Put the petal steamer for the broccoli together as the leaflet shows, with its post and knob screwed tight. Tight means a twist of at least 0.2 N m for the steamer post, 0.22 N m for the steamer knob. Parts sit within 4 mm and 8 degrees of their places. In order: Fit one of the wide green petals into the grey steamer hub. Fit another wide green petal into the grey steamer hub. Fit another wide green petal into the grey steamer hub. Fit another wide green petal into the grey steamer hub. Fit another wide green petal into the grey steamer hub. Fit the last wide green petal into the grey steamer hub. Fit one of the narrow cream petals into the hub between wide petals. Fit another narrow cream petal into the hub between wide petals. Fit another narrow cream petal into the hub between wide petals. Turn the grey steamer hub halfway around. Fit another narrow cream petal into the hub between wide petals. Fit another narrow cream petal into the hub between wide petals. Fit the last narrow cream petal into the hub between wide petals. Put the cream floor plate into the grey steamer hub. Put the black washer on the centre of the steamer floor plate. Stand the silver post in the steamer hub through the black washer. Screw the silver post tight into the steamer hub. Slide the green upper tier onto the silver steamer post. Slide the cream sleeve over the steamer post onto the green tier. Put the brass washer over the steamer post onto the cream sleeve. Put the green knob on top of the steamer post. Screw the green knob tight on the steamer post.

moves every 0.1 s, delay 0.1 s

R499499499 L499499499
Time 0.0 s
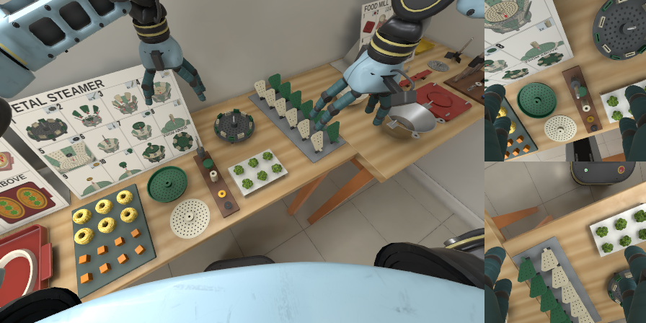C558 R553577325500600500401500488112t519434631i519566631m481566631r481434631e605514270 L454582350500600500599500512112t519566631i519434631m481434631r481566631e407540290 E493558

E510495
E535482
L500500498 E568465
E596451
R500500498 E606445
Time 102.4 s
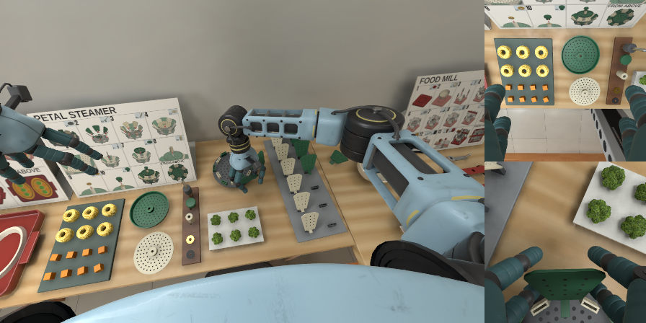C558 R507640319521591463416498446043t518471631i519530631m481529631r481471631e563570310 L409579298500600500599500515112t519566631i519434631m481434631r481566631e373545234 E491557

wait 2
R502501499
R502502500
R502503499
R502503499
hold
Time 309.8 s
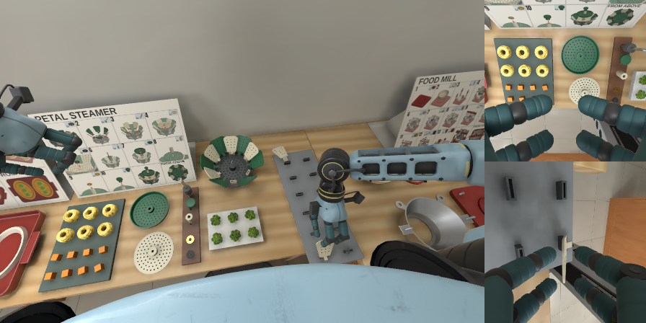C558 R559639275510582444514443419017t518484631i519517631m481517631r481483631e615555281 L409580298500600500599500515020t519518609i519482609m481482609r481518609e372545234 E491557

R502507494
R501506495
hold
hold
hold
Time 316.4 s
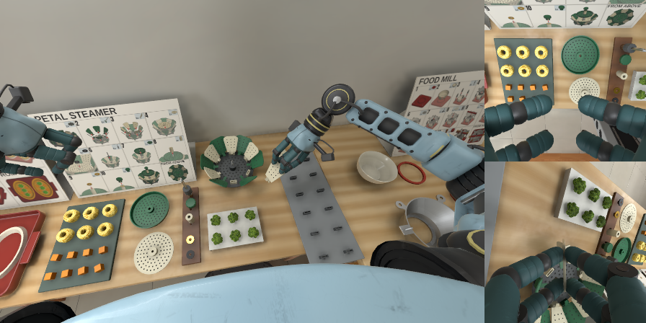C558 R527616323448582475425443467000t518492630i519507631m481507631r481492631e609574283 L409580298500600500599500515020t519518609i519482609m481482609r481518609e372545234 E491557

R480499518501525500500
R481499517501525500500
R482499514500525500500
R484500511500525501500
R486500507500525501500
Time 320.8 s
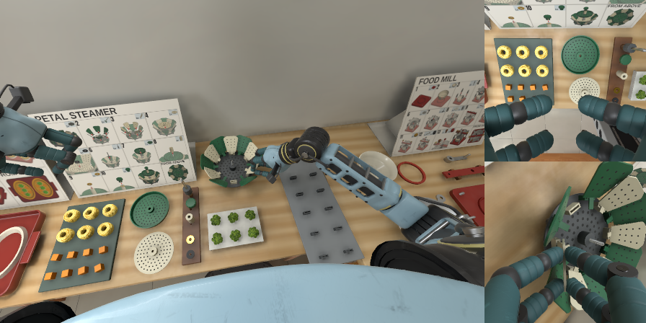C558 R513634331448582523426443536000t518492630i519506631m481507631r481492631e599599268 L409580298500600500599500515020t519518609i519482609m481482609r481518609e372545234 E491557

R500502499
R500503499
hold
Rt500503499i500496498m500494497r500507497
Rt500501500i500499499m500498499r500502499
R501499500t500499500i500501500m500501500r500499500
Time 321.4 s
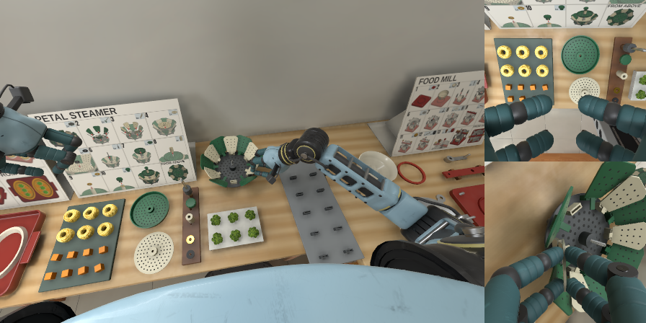C558 R513635331448582523426443536000t518492630i519507631m481507631r481492631e599599268 L409580298500600500599500515020t519518609i519482609m481482609r481518609e372545234 E491557

R501497499t500497500i500503500m500503500r500497500
R502495498t500499500i500500499m500501500r500499500
R502494497t500498500i500502500m500502500r500498500
R503495497t500497500i500505500m500506500r500496500
hold
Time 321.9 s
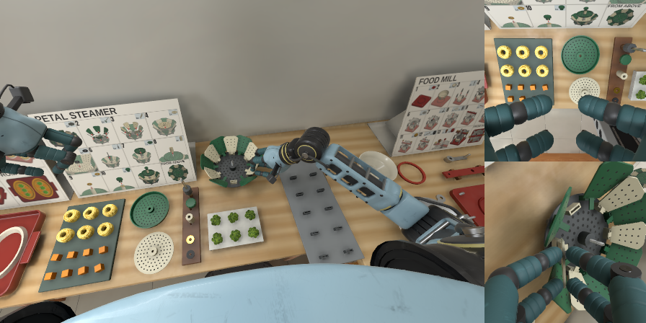C558 R513634331448582523426443536003t518490631i519508630m481509631r481490631e599599268 L409580298500600500599500515020t519518609i519482609m481482609r481518609e372545234 E491557

R502498499
Rm500502500
Rt500499500i500501500
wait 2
R502498499
R503495498
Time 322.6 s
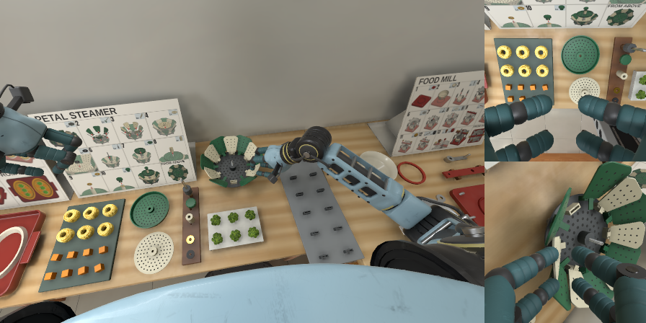C558 R514633330448582523426443536012t518486631i519514631m481514631r481486631e600598268 L409580298500600500599500515020t519518609i519482609m481482609r481518609e372545234 E491557

R504492498
R505490497
R506487497
R507486497
R508487502500497498500
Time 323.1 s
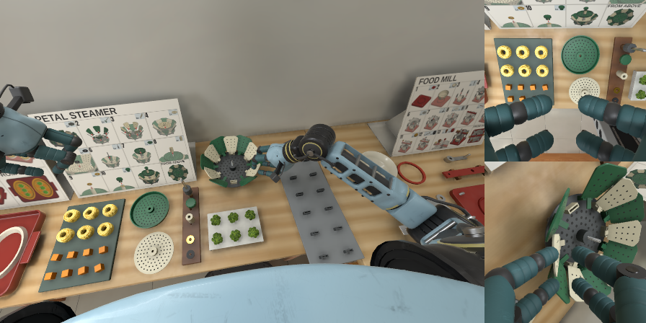C558 R516630330448582523426443536012t518486631i519514631m481514631r481486631e602596268 L409580298500600500599500515020t519518609i519482609m481482609r481518609e372545234 E491557

R509491510499494496500t500493501i500507500m500506500r500493500
R512495519498488492500t500482501i500519500m500518500r500481500
R515498527497485489500t500478500i500522500m500521500r500478500
R518498531498482486500
R519498532498481485500
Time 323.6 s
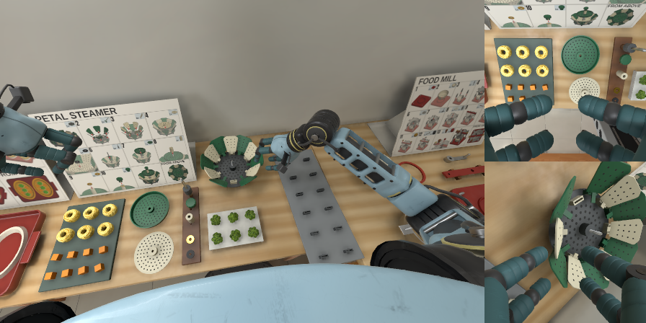C558 R519627335452586516419449529040t518472632i519527631m481527632r481473631e600594274 L409580298500600500599500515020t519518609i519482609m481482609r481518609e372545234 E491557

R519497533499480485500
R518497533500481485500
R518498532501481485500
R518499532502481485500
R518500531503481485500
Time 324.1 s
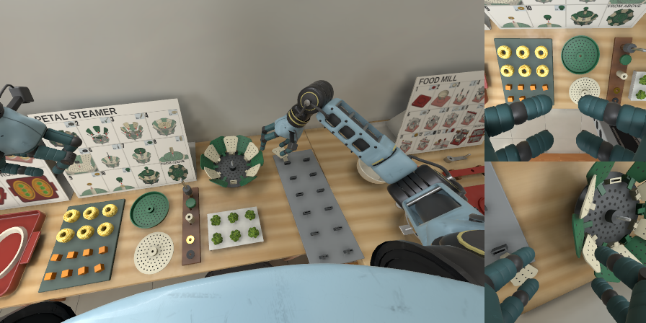C558 R527627348468595503406468506057t518463631i519536631m481536631r481464631e593589288 L409580298500600500599500515020t519518609i519482609m481482609r481518609e372545234 E491557

R518500530504481485500
R518503530504481485500
R518508529505481486500
R516520524506482487500
R513531518506484488500
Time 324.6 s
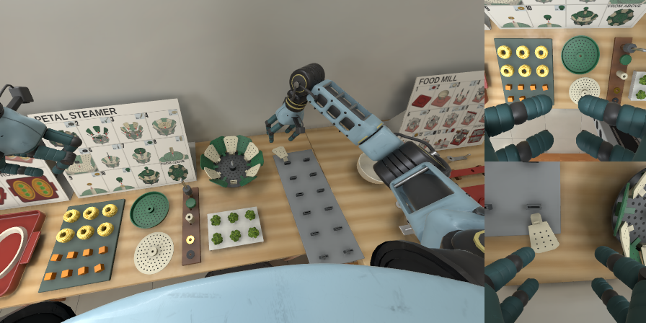C558 R535628361487599501403488478057t518463631i519536631m481536631r481464631e585583297 L409580298500600500599500515020t519518609i519482609m481482609r481518609e372545234 E491557

R509542510505489492500
R506547504503494495500
R503543499
R502534498
R501521497
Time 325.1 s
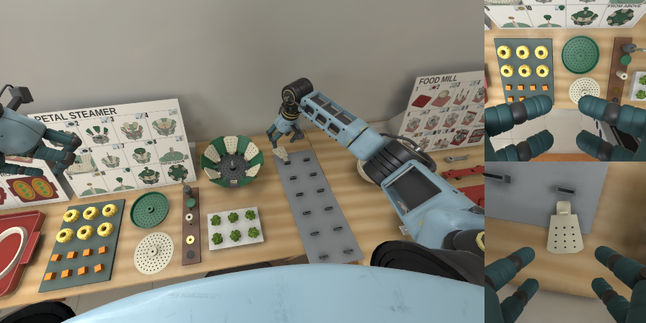C558 R539645366498600504407500463057t518463631i519536631m481536631r481464631e581585298 L409580298500600500599500515020t519518609i519482609m481482609r481518609e372545233 E491557

hold
hold
hold
hold
R500501501
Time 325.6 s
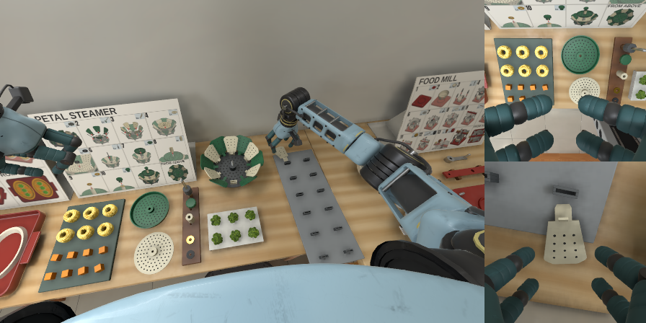C558 R539649365498600505407500463057t518463631i519536631m481536631r481464631e580586298 L409580298500600500599500515020t519518609i519482609m481482609r481518609e372545233 E491557

R499503503
R497505505500499500500
R496506506
R496507507501498501500
R497508506
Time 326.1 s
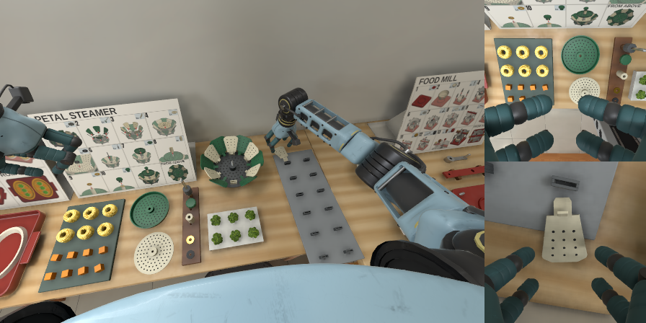C558 R538651367498600504407500463057t518463631i519536631m481536631r481464631e578586299 L409580298500600500599500515020t519518609i519482609m481482609r481518609e372545233 E491557

R498509504
R500509501
R500509499500500500500
R500507499
R500505499
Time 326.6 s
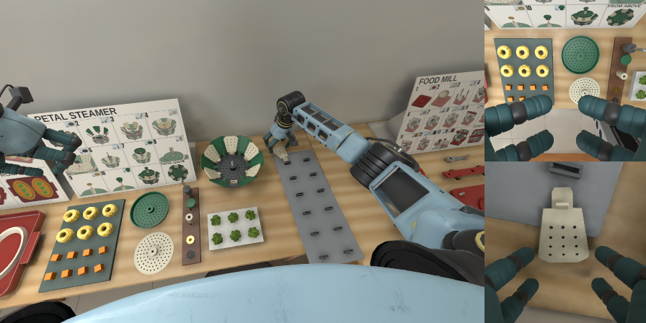C558 R537655369497600505408499461057t518463631i519536631m481536631r481464631e575587299 L409580298500600500599500515020t519518609i519482609m481482609r481518609e372545233 E491557

hold
hold
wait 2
R501500499t500503500i500496500m500496499r500504500
R502501500t500506500i500491499m500491499r500509499
R502502500t500502500i500498500m500498500r500502500
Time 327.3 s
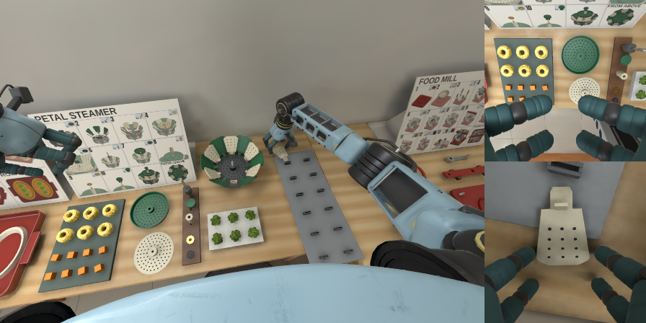C558 R537656369497600505408499461055t518464631i519535631m481535631r481465631e574587299 L409580298500600500599500515020t519518609i519482609m481482609r481518609e372545233 E491557

Rt500505499i500493499m500493499r500507499
Rt500501500i500501500m500502500r500499500
R500500501
R499500503t500500501i500502501
R498500505i500501501
R498500506
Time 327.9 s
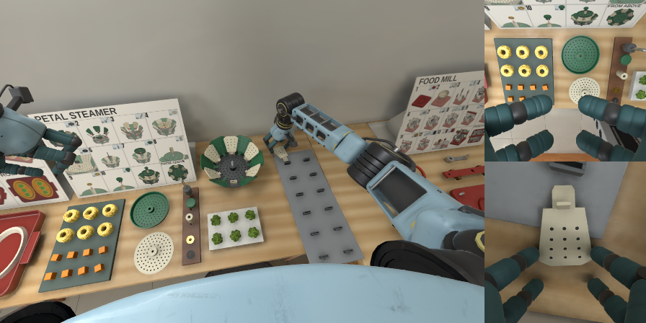C558 R537656370497600505408499462049t518468631i519532631m481532631r481469631e574587300 L409580298500600500599500515020t519518609i519482609m481482609r481518609e372545234 E491557

R498500506
R498500506
R497499506
R497499506i500498500
R498499506
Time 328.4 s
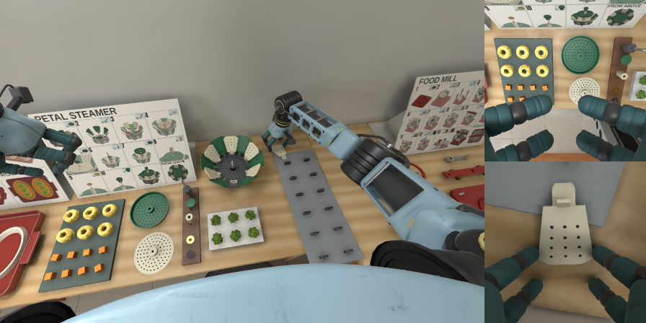C558 R536656372497600505408499461050t518467631i519534631m481532631r481468631e570585302 L409580298500600500599500515020t519518609i519482609m481482609r481518609e373545234 E491557

R498499506
R499499506t500501500i500498500
R499499505
hold
Ri500497499
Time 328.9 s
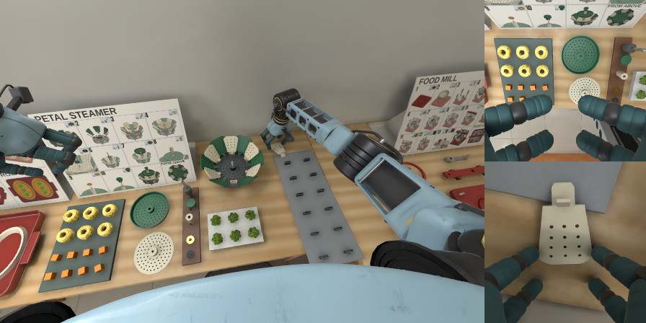C558 R535656375497600505408499461050t518467631i519533631m481532631r481468631e566584303 L409580298500600500599500515020t519518609i519482609m481482609r481518609e373545233 E491557

Rt501501499
hold
Rt500502499i500498500
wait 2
R501500497t500501500i500499500
R502500495
R503500493500499500500
R503500492t500500501
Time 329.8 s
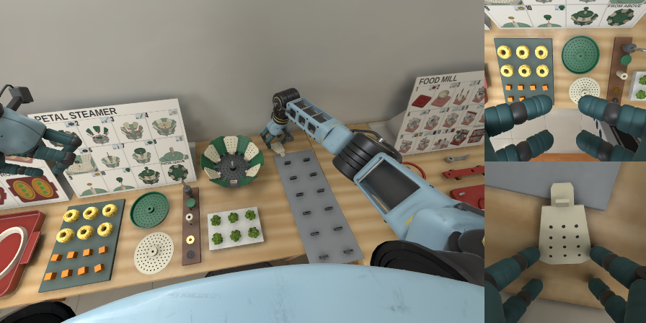C558 R535656375497600505408499461047t519468630i519532631m481532631r481468631e566584303 L409580298500600500599500515020t519518609i519482609m481482609r481518609e373545233 E491557

R503500492
R503500491
R505501491500499500500
R505500491i500500501
R504500491i500500501
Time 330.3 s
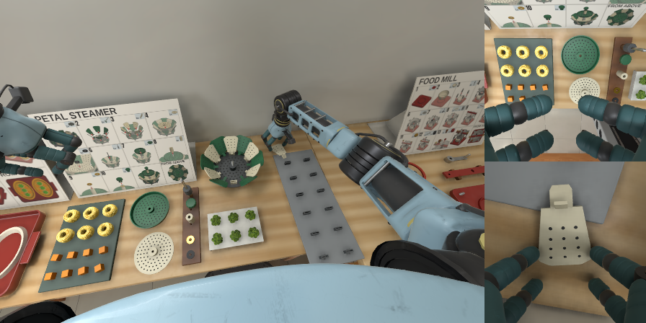C558 R536656372497600505408500460048t519467631i519532631m481532631r481468631e571586301 L409580298500600500599500515020t519518609i519482609m481482609r481518609e373545233 E491557

R504500491
R503500492500499500500i500499500
R503500493i500499499
R502499494
hold
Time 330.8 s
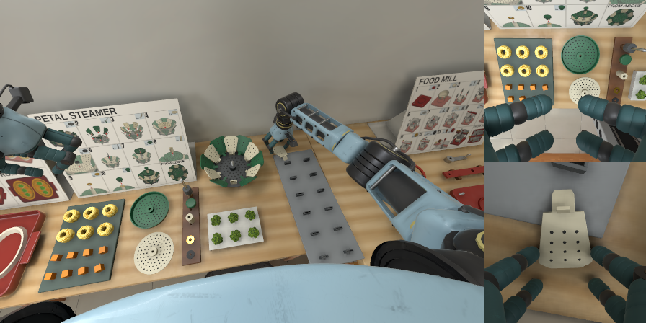C558 R537656369498600505409500459049t519468631i519533632m481532631r481468631e574587300 L409580298500600500599500515020t519518609i519482609m481482609r481518609e372545233 E491557

hold
Rt500501499
R501500499
hold
Ri500498500
hold
R500499500
R500500502
R499500505
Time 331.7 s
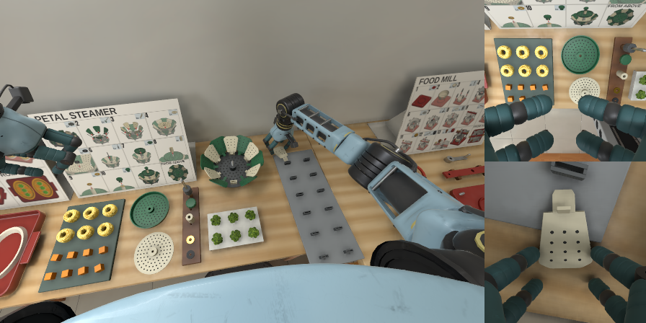C558 R537656369497600505409500459048t519468631i519532631m481532631r481468631e574587299 L409580298500600500599500515020t519518609i519482609m481482609r481518609e372545233 E491557

R498500506t499501501
R497499507
R497499507
R498499507t500501500
R498499506
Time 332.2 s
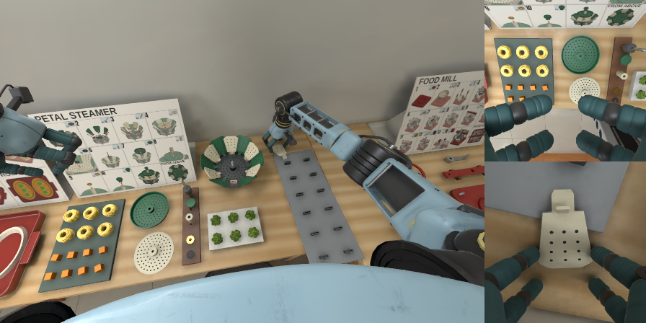C558 R536656371497600505409500459048t518468632i519532631m481532631r481468631e571586301 L409580298500600500599500515020t519518609i519482609m481482609r481518609e372545234 E491557

R498499507
R497499507
R497499507
R497500505
R498500504t501500500
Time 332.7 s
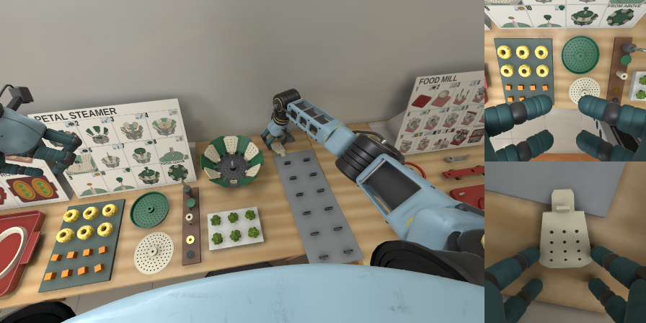C558 R535656374497600505409500459048t518468631i519532631m481532631r481468631e566584303 L409580298500600500599500515020t519518609i519482609m481482609r481518609e372545233 E491557

R499500503t501500499
Rt501498499i500501499m500502500r500497500
Rt500497500i500503500m500503501r500496501
R501499499t500496500m500503500
Rt500498500i500503500r500498500
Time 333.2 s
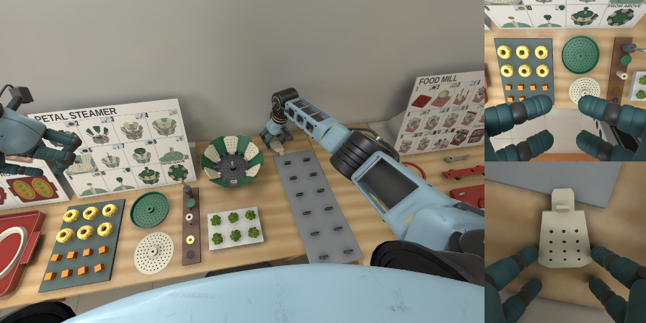C558 R534656376497600505409500459050t519466631i519533631m481533631r481467631e564583304 L409580298500600500599500515020t519518609i519482609m481482609r481518609e373545233 E491557

Ri500502500
hold
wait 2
R502499496
R502499494
R503499492
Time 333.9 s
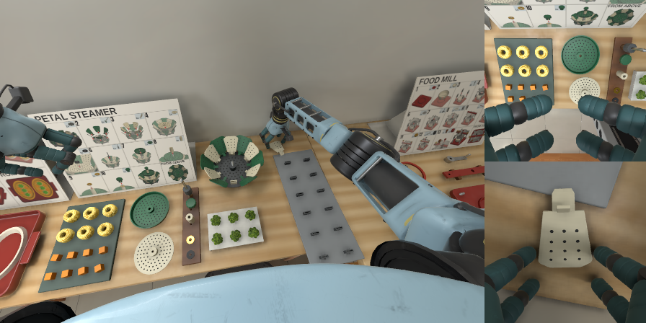C558 R534656376498600505409500459055t519464631i519535631m481535631r481465631e564583304 L409580298500600500599500515020t519518609i519482609m481482609r481518609e373545233 E491557

R504500491
R505500491
R504500491500499500500
R504500491
R503499492t500502500i500498500m500498500r500502500
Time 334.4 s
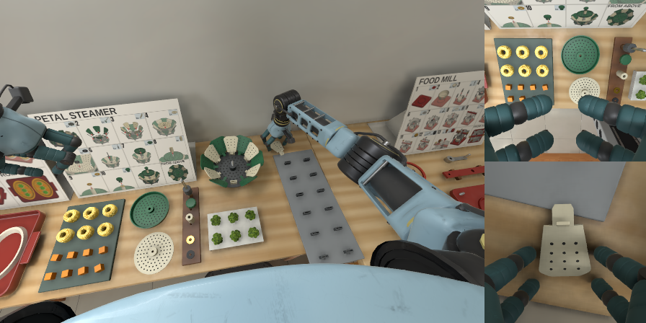C558 R536656373498600505409500459055t519464631i519536631m481535631r481465631e569585302 L409580298500600500599500515020t519518609i519482609m481482609r481518609e373545233 E491557

R503499492i500496500m500496500r500504500
R503499493499500500500t500501500i500499500m500499500r500501500
R503499495t500502500i500497500m500497500r500503500
Ri500499500m500499500r500501500
R502499498t500502500i500496500m500496500r500504500
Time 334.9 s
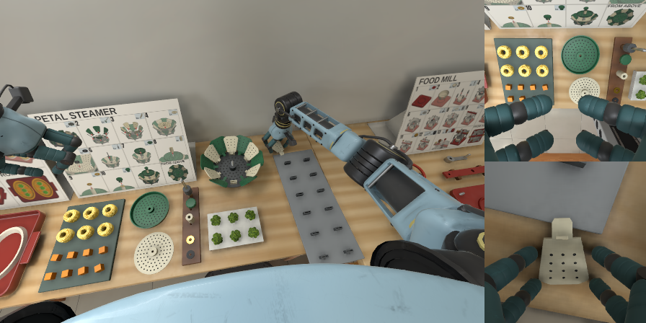C558 R536656370498600505409500458051t519466631i519533631m481533631r481467631e572586301 L409580298500600500599500515020t519518609i519482609m481482609r481518609e372545233 E491557

Ri500499500m500499500r500501500
Rt500503500i500496500m500496500r500504500
Rt500501500i500501500m500501500r500499500
R501499499502500500500
R501499498506500502500i500501500r500499500
R502498497509500504500t500505500i500495500m500495500r500505500
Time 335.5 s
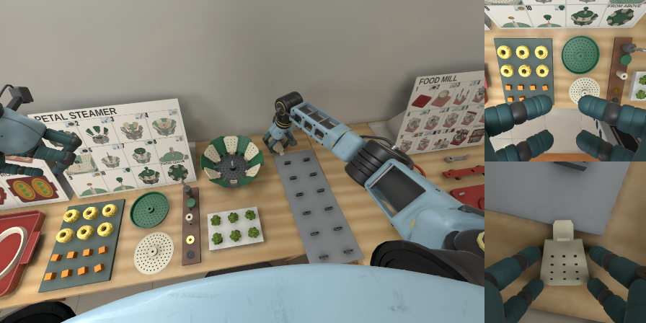C558 R537656370498600505409500459047t519469631i519531631m481531631r481469631e573586300 L409580298500600500599500515020t519518609i519482609m481482609r481518609e372545233 E491557

R502498497508500504500i500495500m500495500r500505500
Rr500505500
Rt499500500i500499500m500499500r500501500
Rt500501500i500498500m500498500r500502500
Ri500497500r500502500
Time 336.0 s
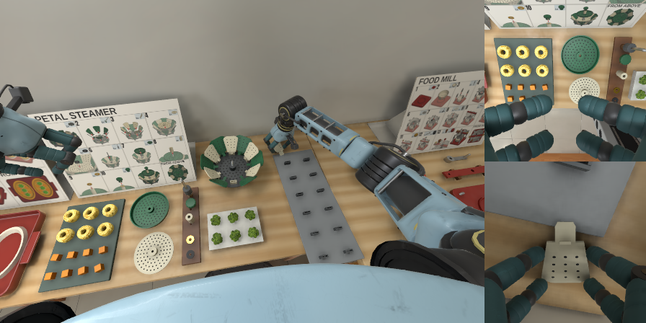C558 R537656370494599513409500459039t519473631i519528631m481527631r481473631e578588297 L409580298500600500599500515020t519518609i519482609m481482609r481518609e372545234 E491557

Rt500502500
Rm500498500
Rt500502500r500502500
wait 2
R500495499
R501490498
R503485493500501500500
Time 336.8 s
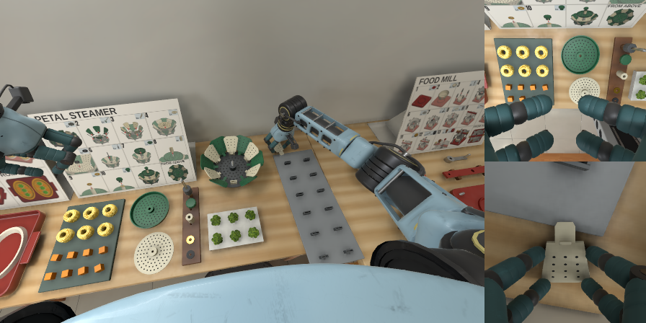C558 R537655370494599513409500459038t519473631i519527631m481525631r481476631e579588297 L409580298500600500599500515020t519518609i519482609m481482609r481518609e372545233 E491557

R505484488500504500500
R508487481500507500500
R510492476500510501500
R512496473500511501500
R513498473500511500500
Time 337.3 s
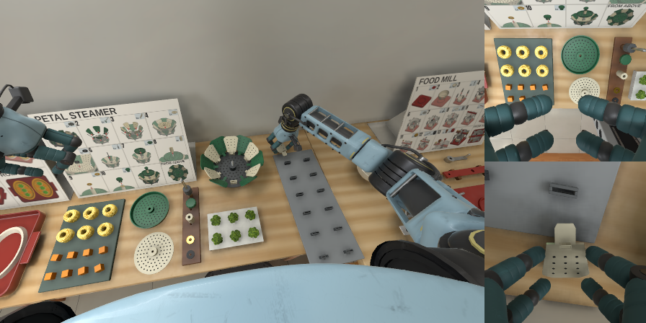C558 R540650363495599514405500467038t519473631i519527631m481524631r481476631e587588293 L409580298500600500599500515020t519518609i519482609m481482609r481518609e372545233 E491557

R513499473500510500500
R512499473501510501500
R512500473504508502500
R511500473508507502500
R510500476512504502500
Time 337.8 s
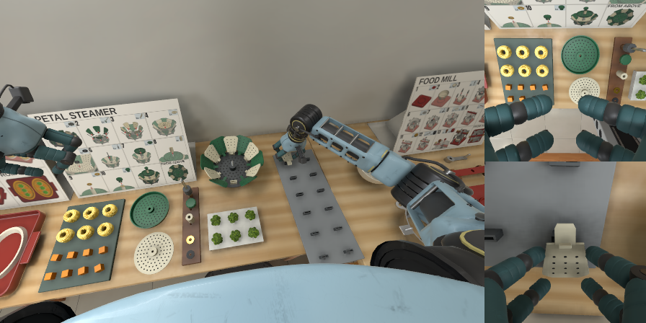C558 R545650352496598519402500480038t519473631i519527631m481524631r481476631e597588285 L409580298500600500599500515020t519518609i519482609m481482609r481518609e372545234 E491557

R507500480514502503500
R505501484515501503500
R503502488514500503500
R502504492512500503500
R501505495509499502500
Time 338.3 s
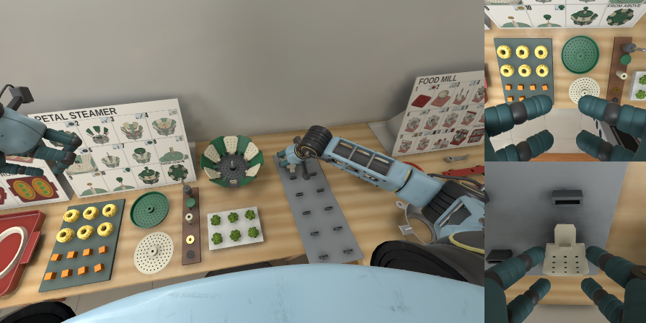C558 R546650347494593537402501482038t519473631i519527631m481524631r481476631e605587277 L409580298500600500599500515020t519518609i519482609m481482609r481518609e372545234 E491557

R501504497
hold
hold
hold
R501501499
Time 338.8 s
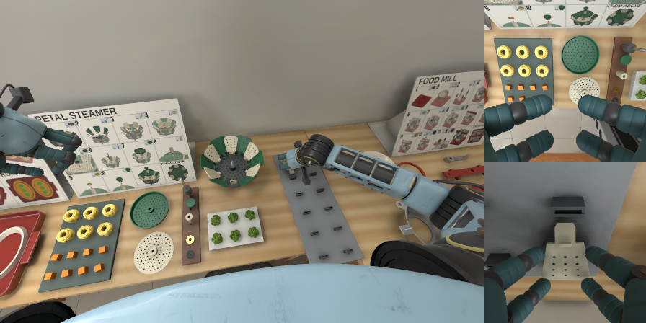C558 R546651346492590542402500482038t519473631i519527631m481524631r481476631e607587274 L409580298500600500599500515020t519518609i519482609m481482609r481518609e372545234 E491557

R501502499
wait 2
Rt500501500i500499500
Rt500499500i500501500m500501500r500499500
Rt500496500i500504500m500504500r500496500
Rt500494500i500506500m500506500r500494500
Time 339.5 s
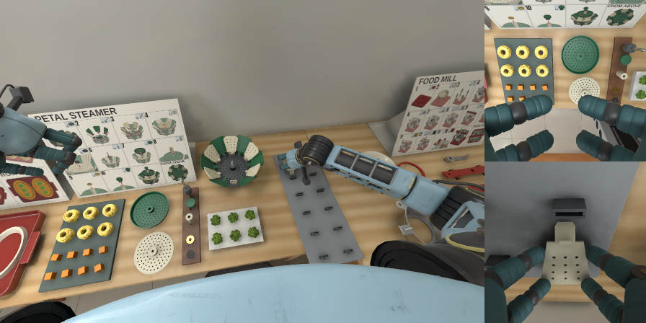C558 R547652346492590542402500482038t519473631i519528631m481524631r481476631e607587274 L409580298500600500599500515020t519518609i519482609m481482609r481518609e372545234 E491557

Rt500491500i500509500m500511500r500488500
Ri500506500
Rt500496500
hold
hold
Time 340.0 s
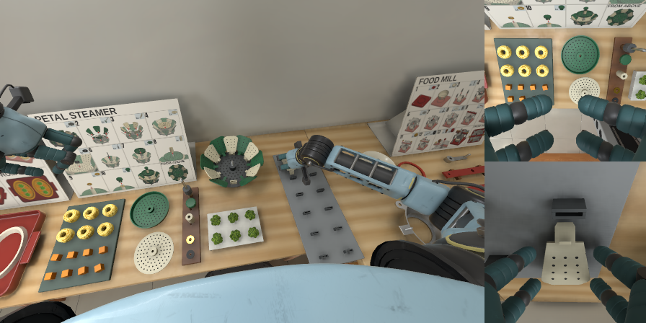C558 R547652346492590542402500482055t519464631i519535631m481535631r481465631e607587274 L409580298500600500599500515020t519518609i519482609m481482609r481518609e372545234 E491557

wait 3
R501500499497501500500
R501500498492501499500
R501499497486501498500
R500499496481500497500
R500499496478500496500
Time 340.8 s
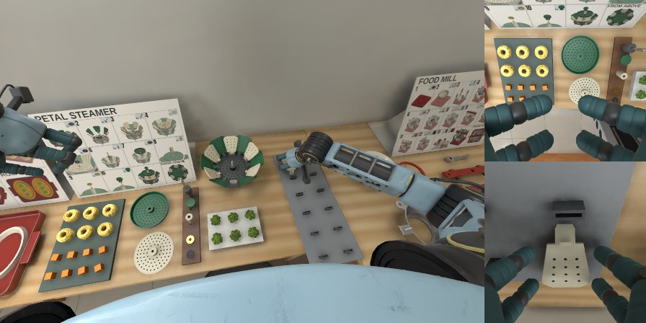C558 R547652346494594534402500483056t519464631i519536631m481536631r481464631e605587277 L409580298500600500599500515020t519518609i519482609m481482609r481518609e372545234 E491557

R500499496477500496500
R500499496477500495500
R500499496477500496500
R500499497476500496500
R500499497476500496500
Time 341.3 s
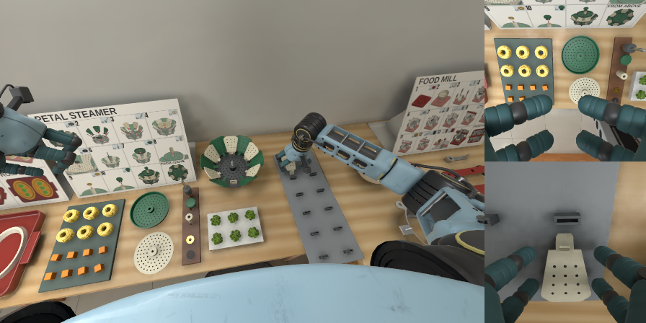C558 R547652344499600505402500483056t519464631i519536631m481536631r481464631e598589284 L409580298500600500599500515020t519518609i519482609m481482609r481518609e372545234 E491557

R500499498476499495500
R500499498477499495500
R500500498477500495500
R500500498478500496500t500501500i500499500m500499500r500501500
R500500498481500496500t500502500i500497500m500497500r500503500
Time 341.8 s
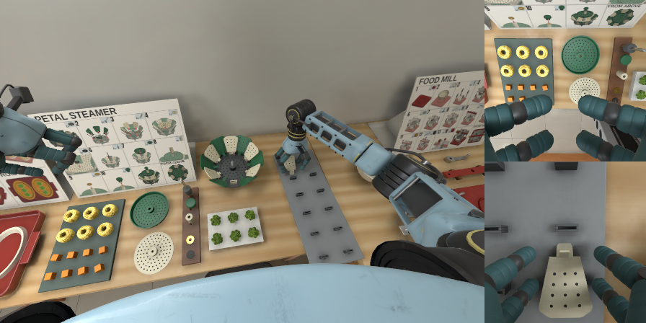C558 R547652342505596472402500482056t519464631i519536631m481536631r481464631e585588294 L409580298500600500599500515020t519518609i519482609m481482609r481518609e372545234 E491557

R501499498485500497500t500501500i500499500m500499500r500501500
R501499498491500498500t500502500i500497500m500497500r500503500
Rt500501500i500500499m500499500r500501500
hold
Ri500501500
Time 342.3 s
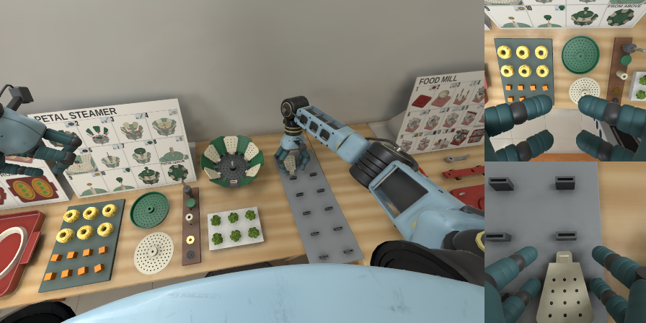C558 R547652341508588453402499483052t519466631i519533631m481534631r481466631e575586299 L409580298500600500599500515020t519518609i519482609m481482609r481518609e373545233 E491557

R501499499500500500500m500501500
hold
hold
R501500499
R501501500
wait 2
R501500499
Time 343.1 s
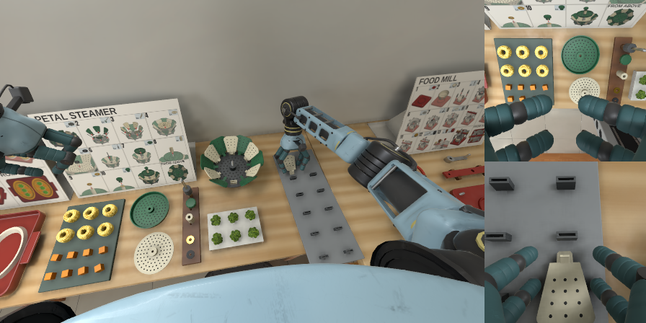C558 R547652342508588453402500483053t519466631i519535631m481534631r481466631e574586300 L409580298500600500599500515020t519518609i519482609m481482609r481518609e372545233 E491557

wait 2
Rt500505500i500495500m500495500r500505500
hold
Rt500505500i500495500r500505500
Rm500497500
Rt500506499i500491499m500492499r500509499
Rt500501500i500498500m500499500r500501500
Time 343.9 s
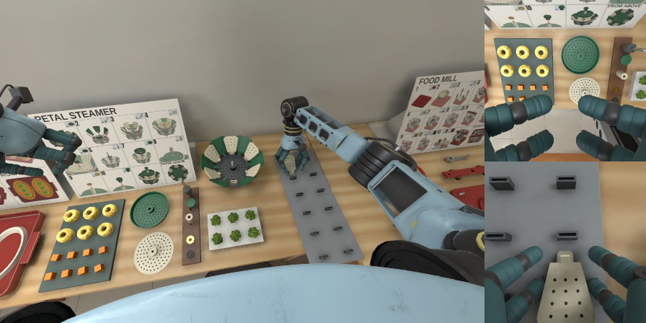C558 R548653342508588453402500483043t519471631i519530631m481530631r481471631e574586300 L409580298500600500599500515020t519518609i519482609m481482609r481518609e372545233 E491557

hold
hold
Ri500502500m500501500
Rt500499500
hold
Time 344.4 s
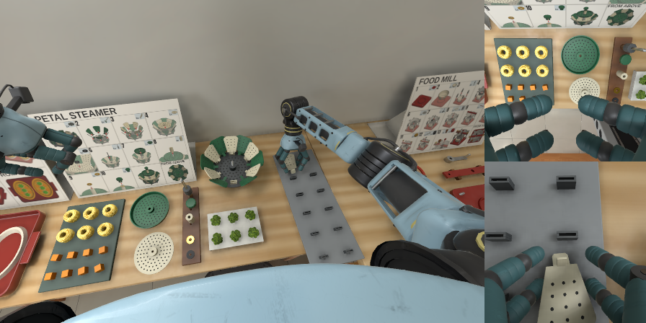C558 R548653342508588453402500483039t519472631i519527631m481528631r481472631e574586300 L409580298500600500599500515020t519518609i519482609m481482609r481518609e372545233 E491557

hold
hold
hold
Rt500499500i500501500m500501500r500498500
hold
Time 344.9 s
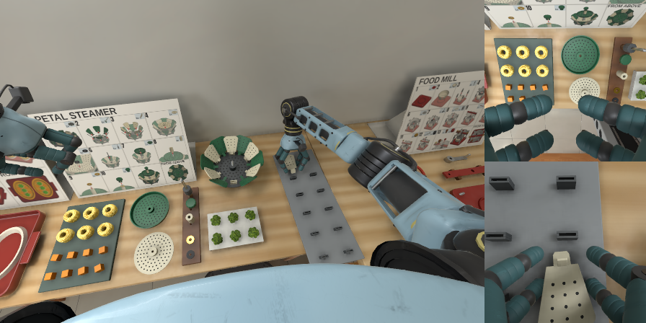C558 R548653342508588453402500483041t519472631i519528631m481528631r481472631e574586300 L409580298500600500599500515020t519518609i519482609m481482609r481518609e372545233 E491557

hold
Rt500497500i500503500m500503500r500497500
Ri500503500r500497500
hold
hold
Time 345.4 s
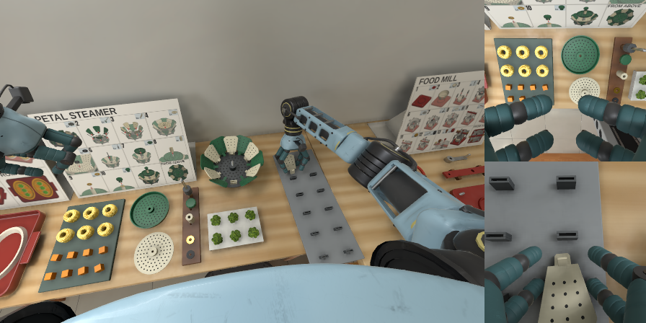C558 R548653342508588453402500483046t519469631i519531631m481531631r481469631e574586300 L409580298500600500599500515020t519518609i519482609m481482609r481518609e372545233 E491557

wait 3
R500499500500498499500
R500499501500496499500
R500499502501494499500
R501499502501493499500
hold
